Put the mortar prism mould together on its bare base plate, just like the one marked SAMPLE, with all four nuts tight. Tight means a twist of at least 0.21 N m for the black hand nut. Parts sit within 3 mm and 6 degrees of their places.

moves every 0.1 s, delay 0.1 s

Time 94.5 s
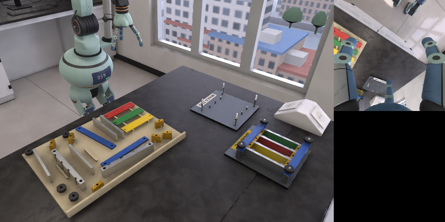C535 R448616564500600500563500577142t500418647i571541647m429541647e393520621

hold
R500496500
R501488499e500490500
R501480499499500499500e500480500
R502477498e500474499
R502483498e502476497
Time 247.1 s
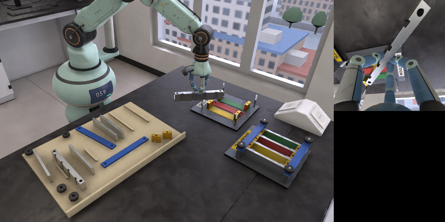C535 R538647501499600496482503598010t500479647i502507645m493507643e466546532

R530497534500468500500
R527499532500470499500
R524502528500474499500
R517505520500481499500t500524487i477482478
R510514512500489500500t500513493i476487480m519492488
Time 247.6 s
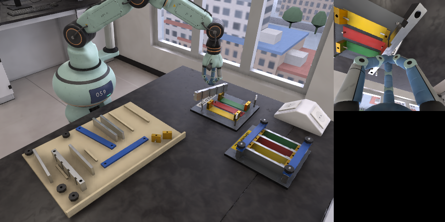C535 R554647519501600497431503572000t500491642i502501644m492501641e474554540

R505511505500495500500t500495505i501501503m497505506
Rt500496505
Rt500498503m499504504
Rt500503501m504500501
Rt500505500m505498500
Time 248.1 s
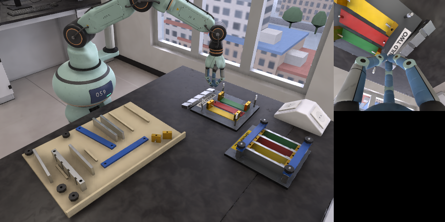C535 R556651522501600497423503564004t500487647i504502647m489505647e477558542

Rt500505500m505498500
Rt500502500i503502499m502500499
R500499500t500488500i514508499m489507499
R500497500t500474500i520511499m479513499
R499496501t500471500i530517500m471517500
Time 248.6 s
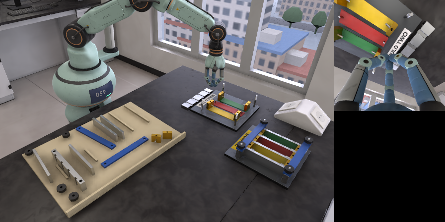C535 R556651522501600497423503564006t500488647i508505647m491505647e477558542

R498495502t500471500i532518500m469518500
R497495502t500477499i524514500
R496495502i514508499m487507499
R495496503501500500500
R493496504
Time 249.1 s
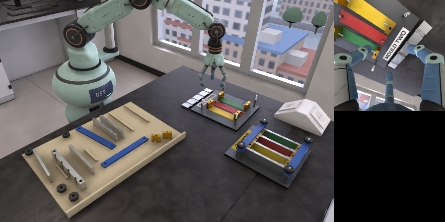C535 R555649523502600497423503564089t500447647i545526647m455526647e475555542

R492496505500501500500
R492497506
R491497506501501501500
R490497506
R489498507
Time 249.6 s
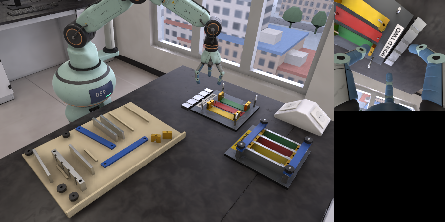C535 R551647526501600498424502565094t500445647i547527647m452527647e472550543

R488499508
R488500508501501500500
R488500508501501501500
R488502508
R488503508
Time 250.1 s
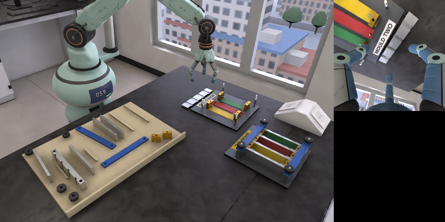C535 R544647530501600499425501566094t500445647i548527647m452527647e468544545

R489505507501501500500
R490506506
R491506505
R492507505500500501500
R494508504
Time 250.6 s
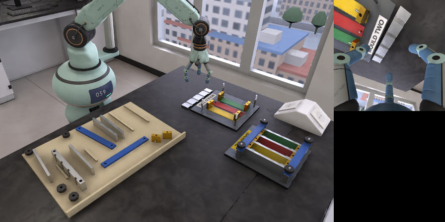C535 R538649534500600500426501567094t500445647i548527647m452527647e466541546

R496508503
R497507502
R497507502
R498506501
R499505501
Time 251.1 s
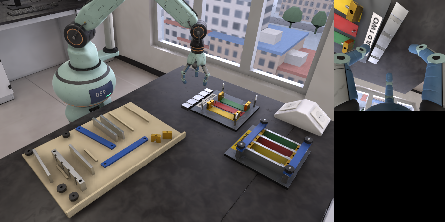C535 R536653536500600500426500567094t500445647i548527647m452527647e466541547

R499505500501501500500
R500504500
R500502500500500500500
hold
hold
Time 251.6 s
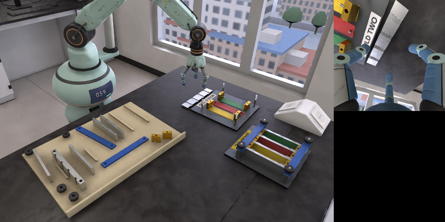C535 R535656536499600500426499567094t500445647i548527647m452527647e467542547

R500506500
R501514500
R501522499
R500527499
R500528500
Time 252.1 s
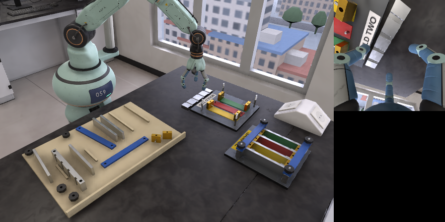C535 R536661536499600500426499567094t500445647i548527647m452527647e469545546

R500526500
R500520500
R500514500
R498508501
R498504502
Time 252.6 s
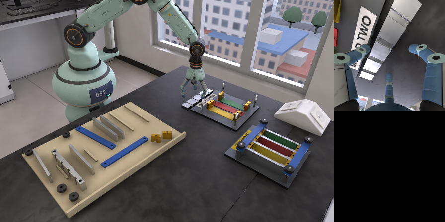C535 R536674536499600500426499567094t500445647i548527647m452527647e474552545

R497503503
R496503503
R496504504
R496505504t500503500
R496506504t500505500
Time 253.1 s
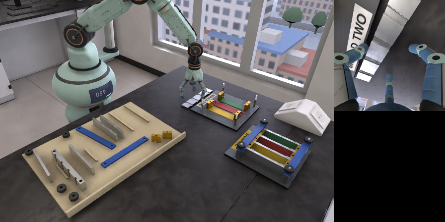C535 R534675537501600500426501567096t500441646i548527647m452527647e474551546

R495508504
R495509505t500509501
R495509505t500511501
R495510504t500514502
Rt500517501
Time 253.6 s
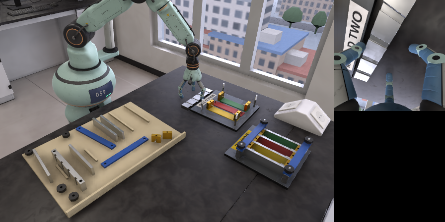C535 R533676538503600498426503568100t500436645i548527647m452527647e473550547

Rt500519501
Rt500521501
Rt500523501
Rt500524501
Rt500526500
R497507503t500527500
R497505502t500528499
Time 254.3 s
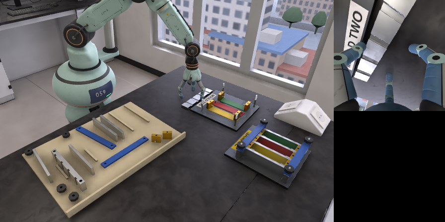C535 R533676538504600497426505568099t500438646i548527647m452527647e473550547

R497502501t500524499
R498497501t500510499
R497497502t500504499
R497498503t500500499
R497499503t500497500
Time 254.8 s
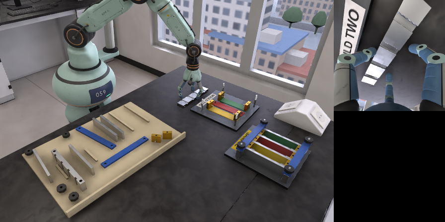C535 R533676538500600500426500567084t500460647i548527647m452527647e473551547

R496500503t500495500
R496500503t500494500
R497500503t500494500
Rt500495500
Rt500496500
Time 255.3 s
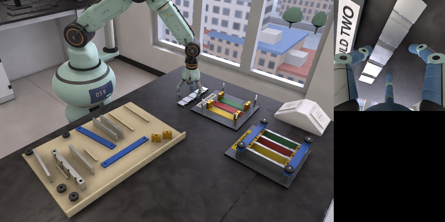C535 R531676540500600500426500567090t500451647i548527647m452527647e473550547

Rt500496500
hold
hold
R500503500500501500500
R500505501
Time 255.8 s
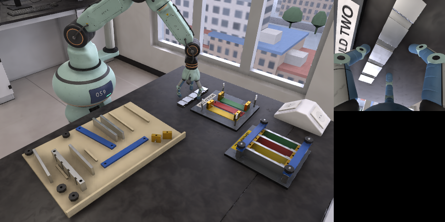C535 R531676540500600500426500567094t500446647i548527647m452527647e473550547

R500505501
R499505500
hold
R500502500
hold
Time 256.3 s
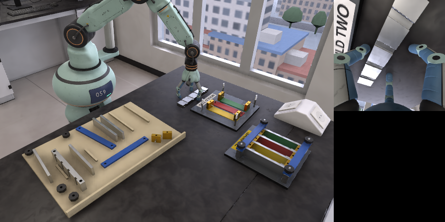C535 R531678540499600500427500568094t500445647i547527646m452528646e474551547

hold
R500501500t500505500i495497500m505497500
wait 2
Rt500505500i495497500m504497500
Rt500499500i495497500m504497500
Rt500499500m505497500
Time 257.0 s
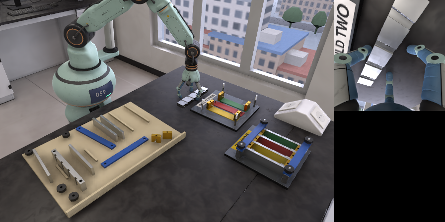C535 R531678540499600500427499568083t500450647i543525646m457525646e474551547

Ri495498501
Ri496498501m504498501
Ri496498500m504498500
Ri496498500m504498500
R500501500i496498500m504498500
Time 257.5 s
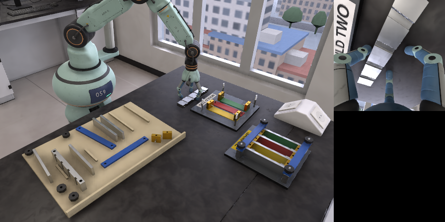C535 R531678540499600500427499568077t500449647i539522647m462522647e474551547

Ri496498500m504498500
Ri496498500m504498500
Ri496497500m504498500
Ri496497500m504497500
Ri496498500m504497500
Ri496498500m504497500
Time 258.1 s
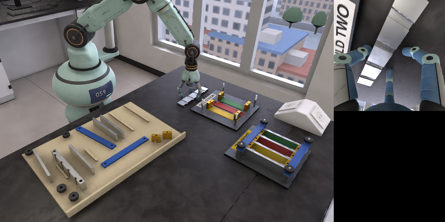C535 R531678540499600500427499568070t500449647i534520647m467519647e474551547

Ri496498500m504498500
Ri496498500m504498500
Ri496498500m504498500
Ri496498500m504498500
Ri499499500m504498500
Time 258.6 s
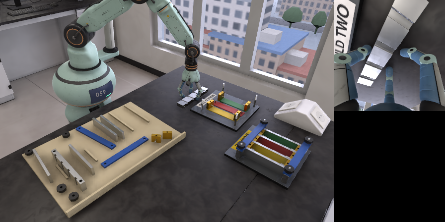C535 R531678540499600500427499568062t500449647i530517646m473515646e474551547

Ri501501500m504498500
Rm504498500
Rm504498500
Rm504498500
Rm504498500
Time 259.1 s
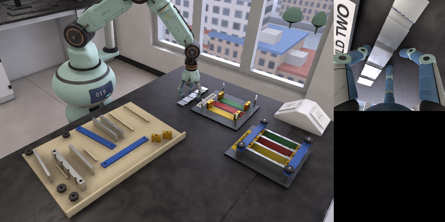C535 R531678540500600500427500568057t500449647i529517646m478513646e474551547

Rm504498500
Rm504498500
Rm504498500
Rm504498500
Rm504497500
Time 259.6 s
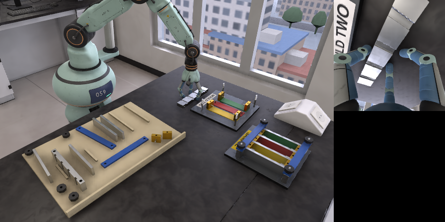C535 R531678540500600500427500568053t500449647i529517646m484510646e474551547

Rm504497500
Rm504497500
Rm504498500
Rm504498500
Rm504498500
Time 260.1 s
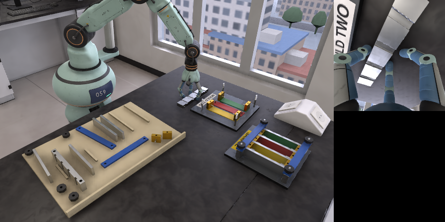C535 R531678540500600500427500568049t500449647i529517646m489506646e474551547

Rm504498500
Rm504498500
Rt500501500i500499500m501499500
Rt500511499i488493497m510494493
R500501500t500521496i477487490m520488484
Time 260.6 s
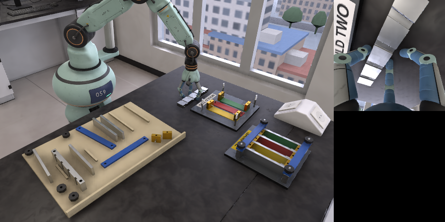C535 R531678540500600500427500568045t500449647i529517646m494504646e474551547

Rt500527494i472484485m525485478
Ri481489489m520485481
Rt500527493i485491492m520483482
hold
hold
hold
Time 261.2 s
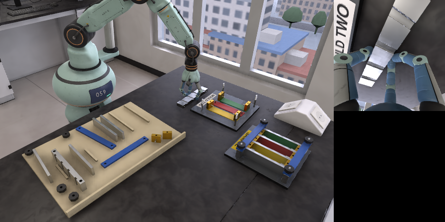C535 R531678540500600500427500568028t500454646i513507641m503504643e474551547

R499498500
R499497500
R500494500
R500492500
R500489500
R500487500m519482479
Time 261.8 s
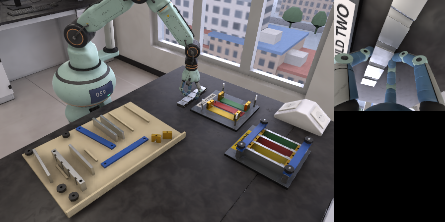C535 R531677540499600501427499568028t500455646i514507642m504505644e473550547

R500486500
R500484500
R500488500
R500494501499500499500
hold
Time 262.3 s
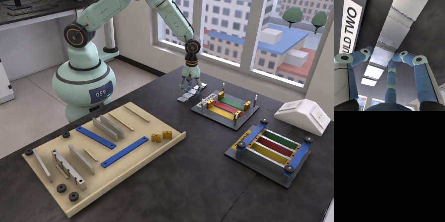C535 R531672540499600501427499568028t500456646i514507642m504505644e471547548

R500496500
hold
hold
R500495500500502499500
R500494501500504499500
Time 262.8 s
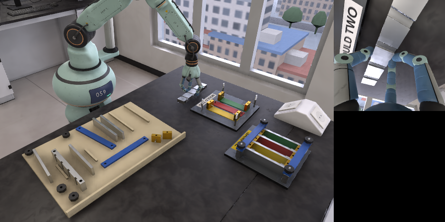C535 R531672540499600500427499568028t500456646i514507642m504505644e471547548

R500493501499506499500
R500492501499510500500
R501492501499514500500
R502493502500517499500
R503494502500520499500
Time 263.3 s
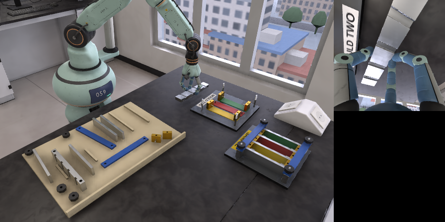C535 R531670541500600500438500579028t500456646i514507642m504505644e470546548

R503496502499523500500
R504497502499525500500
R504497501500528499500
R505496501500531499500
R505496500499533500500
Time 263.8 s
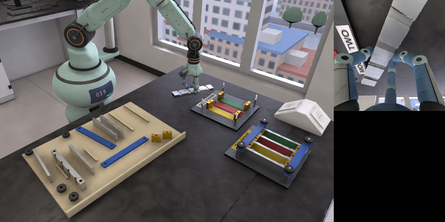C535 R534669542500600500479500598028t500456646i514507642m504505644e471547549

R506496499499535500500
R505497499500536500500
R505497498500537500500
R505496497499538500500
R504496496499538500500
